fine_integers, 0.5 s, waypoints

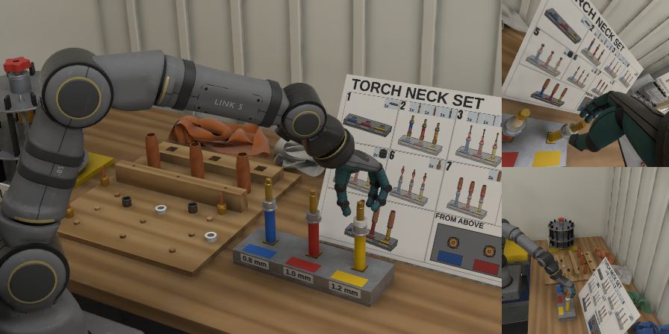R 447 -329 146, 0 0 -100, 82 -58 0, 32, tips 13 17 105, 18 61 105, 3 62 105. Base. Camera -610 -789 792, 76 47 -45, 51 -86 -5
44672,-32874,14580,-27879,-14456,2,3166,1258,1716,10455,1807,6130,10518,335,6154,10539,0,0,0

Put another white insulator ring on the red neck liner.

40038,-23905,15955,-28066,-14158,24,3182,1274,1755,10456,1809,6172,10518,341,6126,10537,16,16,0
